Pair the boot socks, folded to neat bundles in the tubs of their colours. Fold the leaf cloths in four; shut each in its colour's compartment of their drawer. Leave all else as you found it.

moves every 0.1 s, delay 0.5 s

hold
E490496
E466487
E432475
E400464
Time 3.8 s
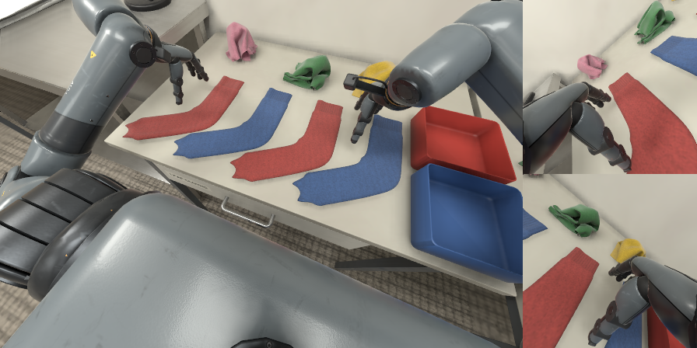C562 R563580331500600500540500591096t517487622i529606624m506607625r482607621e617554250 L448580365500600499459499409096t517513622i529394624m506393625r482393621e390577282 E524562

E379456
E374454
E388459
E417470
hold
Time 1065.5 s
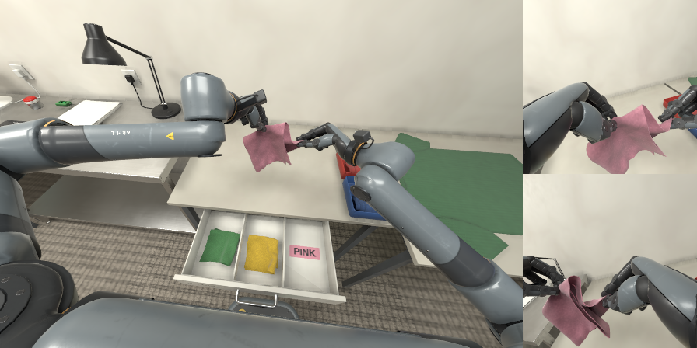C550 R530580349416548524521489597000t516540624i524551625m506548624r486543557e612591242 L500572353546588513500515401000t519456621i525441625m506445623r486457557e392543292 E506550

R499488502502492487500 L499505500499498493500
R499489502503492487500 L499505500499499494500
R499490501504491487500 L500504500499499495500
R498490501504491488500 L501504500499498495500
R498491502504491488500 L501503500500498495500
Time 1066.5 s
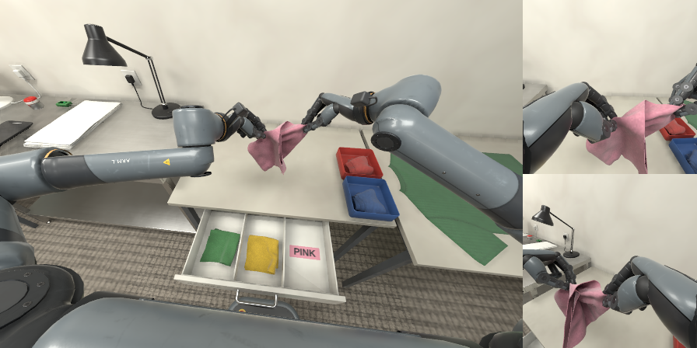C550 R531568350446583509484479596000t515540624i524551625m506548624r486543557e619565260 L500578353568572513510508401000t519456621i525441625m506445623r486457557e387551285 E506550

R498493501504491488500 L501503500500499496500
R498494501504491488500 L501503499500499496500
R497494501504491488500 L501502499500498496500
R497496501506490490500 L501502499500498497500
R498496500507489492500 L501501500500499497500
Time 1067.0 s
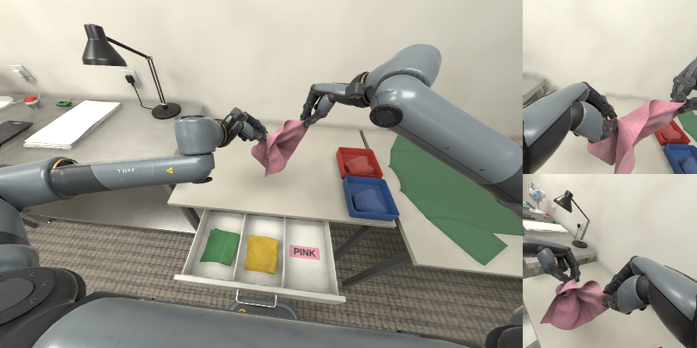C550 R530564351466594508463479591000t516541624i524551625m506548624r486543557e617558267 L500580353574566514513506401000t519456621i525441625m506445623r486457557e386556284 E506550

R499496500508488492500 L501501500
R499496500508488492500 L501502500500499498500
R498496500507489493500 L501502500500499498500
R497496500507489493500 L501501500500499498500
R497496500508488492500 L501501500500499498500
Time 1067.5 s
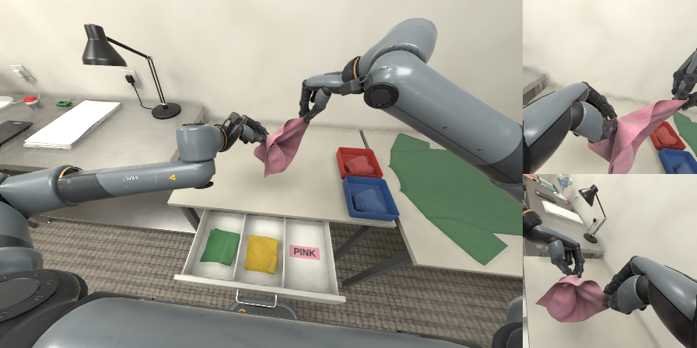C550 R529561352485598512444481581000t516541624i524551625m506548624r486543557e614553273 L501581353578561516516505402000t519456621i525441625m506445623r486457557e386560283 E506550

R498497499508488492500 L501501500500499498500
R499497499507488493500 L501501499500499498500
R499497500507489493500 L501502499500499498500
R498497500508489492500 L502502499500499498500e501502501
R497498500508488492500
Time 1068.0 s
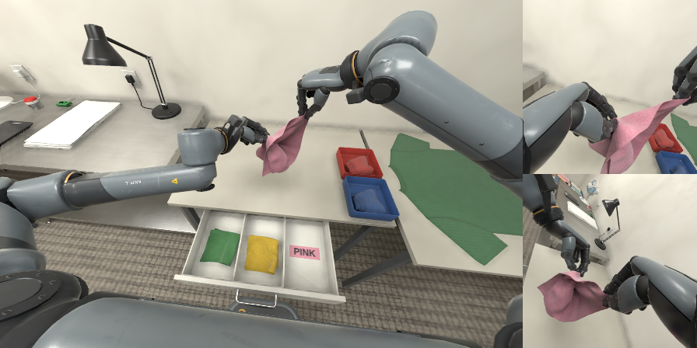C550 R528560353495597524425480564000t515541624i524551625m506548624r486543557e614552274 L502582353580558517518504402000t519456621i525441625m506445623r486457557e386562283 E506550

R498498500507489493500 L501500500500499499500
R499499500506491494500 L501500500500499498500
R499499499504493496500
R499499499503495497500
hold
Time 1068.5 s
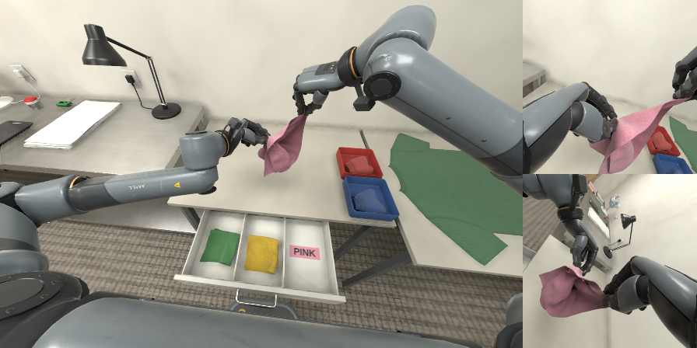C550 R527558353502593538411484543000t516541624i524551625m506548624r486543557e613551275 L503582353582554519520504402000t519456621i525441625m506445623r486457557e387564283 E506550

hold
hold
hold
hold
R501499500
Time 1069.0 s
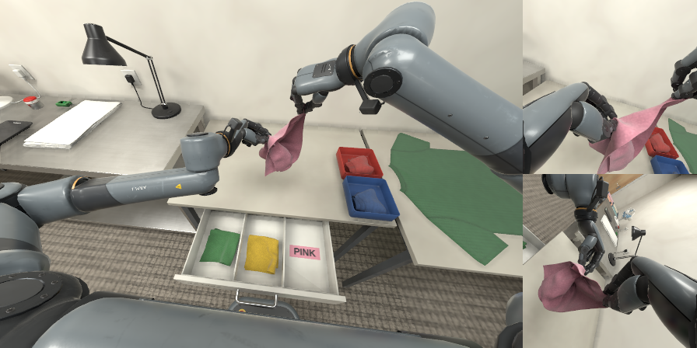C550 R527557353504588547404490527000t515541624i524551625m506548624r486543557e613550275 L503582353583553520521503402000t519456621i525441625m506445623r486457557e387565282 E506550

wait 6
Lt502480490i499516494m500511494
R500499499 Lt500491496i499510496m500505497r500502504
R500499499500499499500 Lt498509501i500498499m500493500r500502507
Lt498510502i500499500m500495501r500500507
L499501500t498517503i501492501m500489502r500500506
Lt499509502i500495501m500495501r500501504
R501500500501499499500 L499500500500500499500t500509501i501492500m500492500
R501499500502498499500 L498501500500500498500t500501500i500499500m500499500
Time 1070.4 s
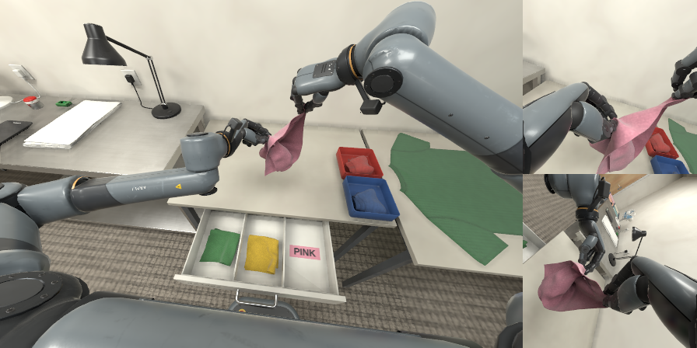C550 R527557353504588547404490527000t515541624i524551625m506548624r486543557e613550275 L503582353583553519521503402000t519457621i525441624m506445623r487458559e387565282 E506550

R501498500502498499500 L495503499500500496500t500505500i501494500m500494500
R500498499502498499500 L492505497500500495500t500508500i501492500m500492500
R500498500503497499500 L490507495500500495500t500508500m500492500
R501497500503497499500 L488509493500500495500t500501500i500500499m500499500
R501496500503497499500 L486511493501500495500t500503500i500498500m500498500
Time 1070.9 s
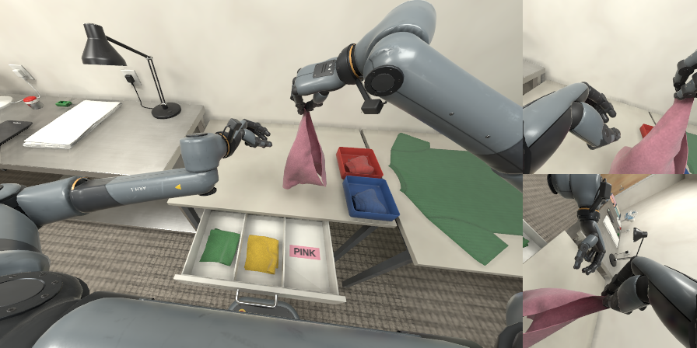C550 R527557353505587548404492525000t515541624i524551625m506548624r486543557e613550275 L503582353583552520521503402023t517473624i525434625m506434624r487460567e387566282 E506550

R501496500503497499500 L484512492501501495500
R501496500502498499500 L484512492500501495500
R502496500502498499500 L486511493500500496500
L489509495500500497500
R501498500501499499500 L492507496500500497500
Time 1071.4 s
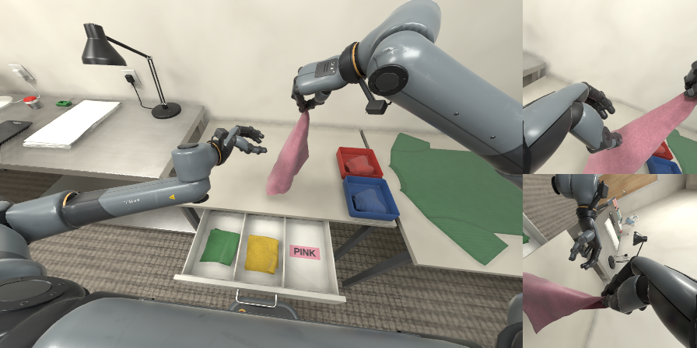C550 R528555354504585553402492520000t515541624i524551625m506548624r486543557e613550274 L498586351587545520521501402036t517479624i526427624m506427625r487460567e384569275 E506550

L496504497
hold
hold
L500500500
hold
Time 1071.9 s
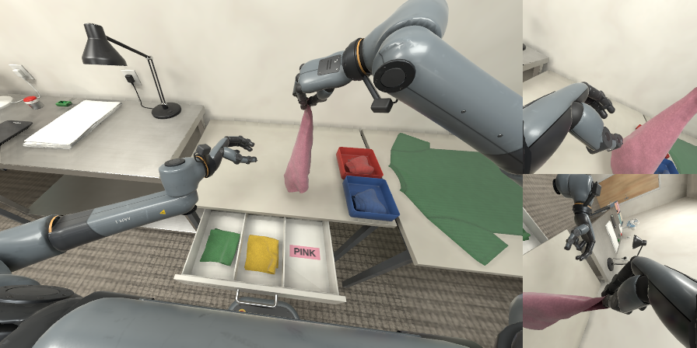C550 R528554354503583556402493516000t515541624i524551625m506548624r486543557e614549274 L490591348590538519521500402041t517482624i526425625m506425625r487460567e380573263 E506550

hold
hold
hold
hold
hold
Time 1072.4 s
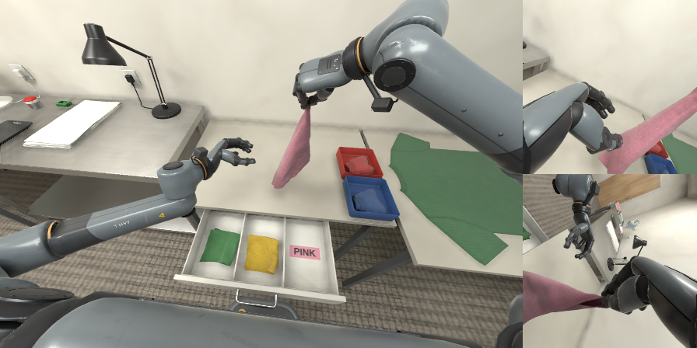C550 R528553354504583556402493516000t515541624i524551625m506548624r486543557e614549274 L490592347591537519521500402041t517482624i526425625m506425625r487460567e380575261 E506550

hold
hold
hold
hold
hold
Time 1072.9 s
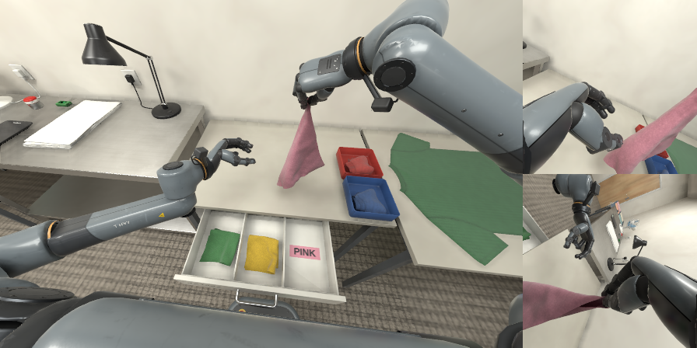C550 R528553354504583556402493516000t515541624i524551625m506548624r486543557e614549274 L490592347591537519521500402041t517482624i526425625m506425625r487460567e380575261 E506550

hold
hold
hold
hold
hold
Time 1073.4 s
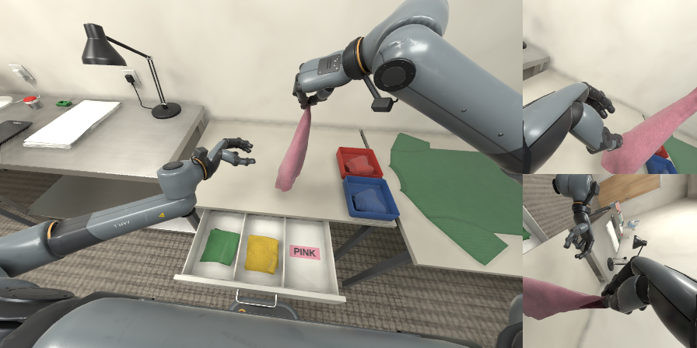C550 R528553354504583556402493516000t515541624i524551625m506548624r486543557e614549274 L490592347591537519521500402041t517482624i526425625m506425625r487460567e380575261 E506550

hold
hold
hold
hold
hold
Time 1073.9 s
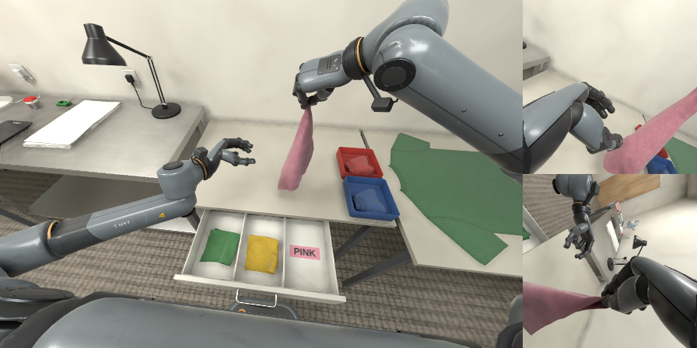C550 R528553354504583556402493516000t515541624i524551625m506548624r486543557e614549274 L490592347591537519521500402041t517482624i526425625m506425625r487460567e380575261 E506550

hold
hold
hold
hold
hold
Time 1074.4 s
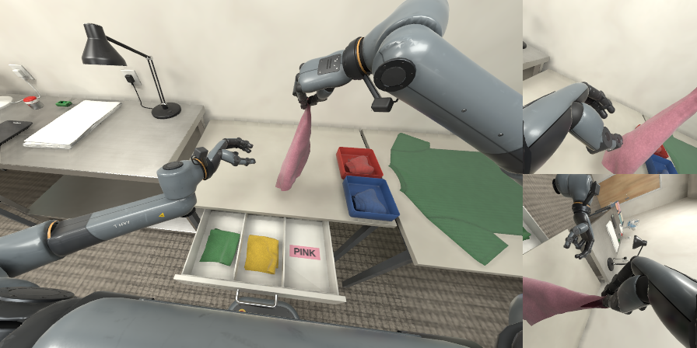C550 R528553354504583556402493516000t515541624i524551625m506548624r486543557e614549274 L490592347591537519521500402041t517482624i526425625m506425625r487460567e380575261 E506550

hold
hold
hold
hold
hold
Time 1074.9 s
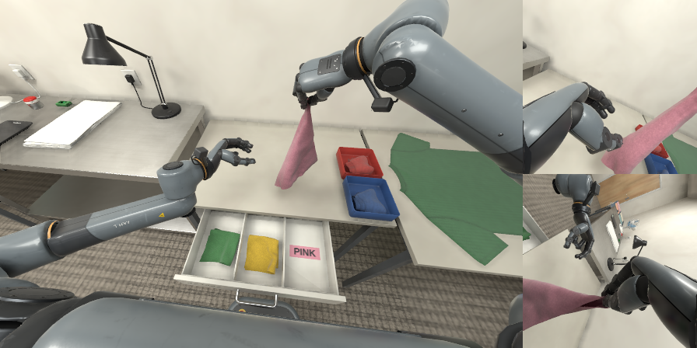C550 R528553354504583556402493516000t515541624i524551625m506548624r486543557e614549274 L490592347591537519521500402041t517482624i526425625m506425625r487460567e380575261 E506550

hold
hold
hold
hold
hold
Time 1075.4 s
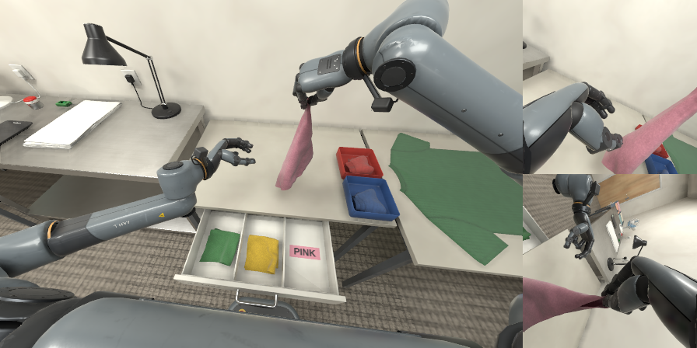C550 R528553354504583556402493516000t515541624i524551625m506548624r486543557e614549274 L490592347591537519521500402041t517482624i526425625m506425625r487460567e380575261 E506550

hold
hold
hold
hold
hold
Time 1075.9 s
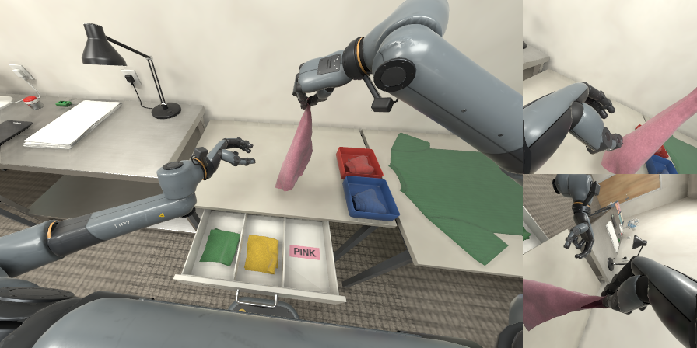C550 R528553354504583556402493516000t515541624i524551625m506548624r486543557e614549274 L490592347591537519521500402041t517482624i526425625m506425625r487460567e380575261 E506550

hold
hold
hold
hold
hold
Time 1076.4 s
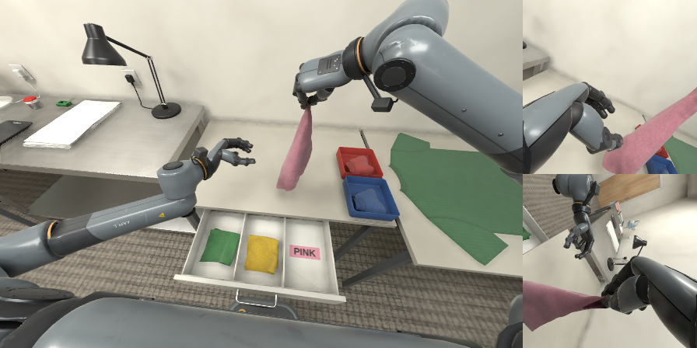C550 R528553354504583556402493516000t515541624i524551625m506548624r486543557e614549274 L490592347591537519521500402041t517482624i526425625m506425625r487460567e380575261 E506550

hold
hold
hold
hold
hold
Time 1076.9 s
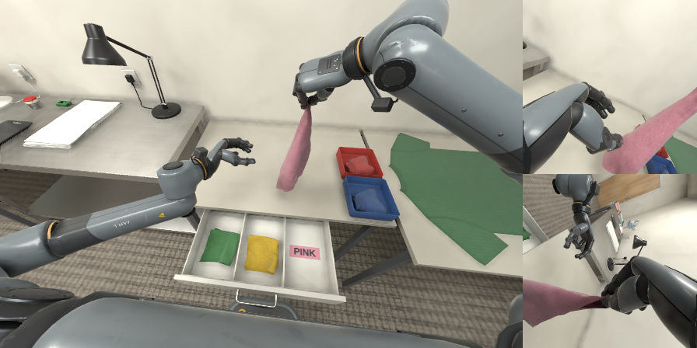C550 R528553354504583556402493516000t515541624i524551625m506548624r486543557e614549274 L490592347591537519521500402041t517482624i526425625m506425625r487460567e380575261 E506550

hold
hold
hold
hold
hold
